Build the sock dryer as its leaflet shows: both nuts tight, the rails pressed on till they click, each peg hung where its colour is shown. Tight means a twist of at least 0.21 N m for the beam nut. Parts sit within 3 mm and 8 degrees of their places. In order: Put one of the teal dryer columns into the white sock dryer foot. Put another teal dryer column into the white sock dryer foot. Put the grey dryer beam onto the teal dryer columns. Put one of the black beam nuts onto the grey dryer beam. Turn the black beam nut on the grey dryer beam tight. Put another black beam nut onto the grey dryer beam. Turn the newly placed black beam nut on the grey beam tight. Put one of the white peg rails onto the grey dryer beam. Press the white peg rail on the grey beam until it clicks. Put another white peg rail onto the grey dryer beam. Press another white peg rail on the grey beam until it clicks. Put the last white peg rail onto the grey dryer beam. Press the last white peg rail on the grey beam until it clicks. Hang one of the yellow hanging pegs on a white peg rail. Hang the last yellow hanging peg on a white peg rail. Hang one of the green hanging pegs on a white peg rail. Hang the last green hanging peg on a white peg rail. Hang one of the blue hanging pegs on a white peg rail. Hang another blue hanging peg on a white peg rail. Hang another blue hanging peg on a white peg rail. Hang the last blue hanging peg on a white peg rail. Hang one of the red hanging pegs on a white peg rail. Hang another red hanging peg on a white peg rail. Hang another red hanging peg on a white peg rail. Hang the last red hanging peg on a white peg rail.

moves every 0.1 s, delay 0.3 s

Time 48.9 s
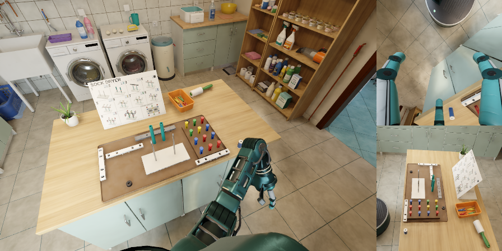C546 R571677323500600500434500575148t500416653i573542653m427542653e524633283 E458547

hold
R498500503501500500500
R496501508503499499500
R492504520508503499500t500505500i496498500m504498500
R487507532513510498500i495497500m505497500
R484510545518517499500t500510500i492495500m508495500
R483513555521522501500t500504501i497498501m503498501
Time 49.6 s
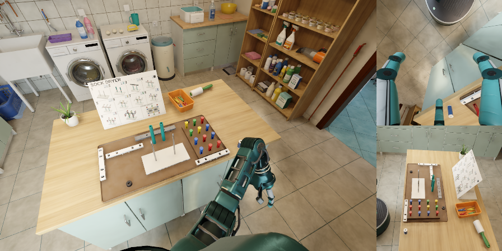C546 R570678327501600505435497576148t500417653i572541653m428541653e523633283 E458547

R482513558522526504500t500510502i487492503m513492503
R480512557522529506500t500500499i497499499m503499499
R476506554520531509500t500505499i494497499m506497499
R472499551518531513500t500506499i495497498m505497498
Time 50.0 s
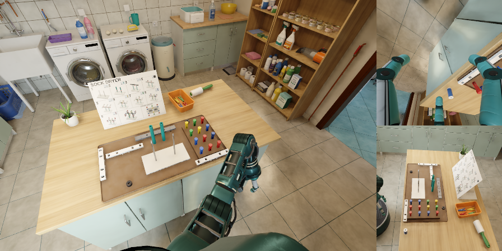C546 R563682349506595532460473588131t500426654i564537654m436537654e521630289 E458547

R467491546514532516500t500509500i492495499m508495499
R463486540509533518500t500509500i491495500m509495500
R460480534504533519500t500508500i490494500m510494500
R457475529501532520500t500507500i496497500m504497500
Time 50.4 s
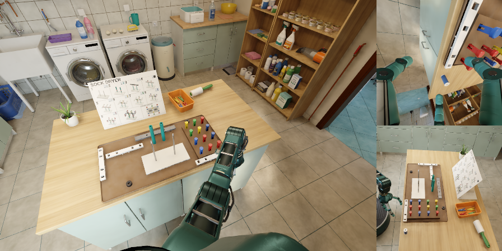C546 R554683369510586549500450587115t500432653i556532653m444532653e520626295 E458547

R455469523498532520500t500506500i494496500m506496500
R456465518495532520500t500507500
R456463516493532519500t500508500i491495500m509495500
R457464516492533518500t500508500i491495500m509495500
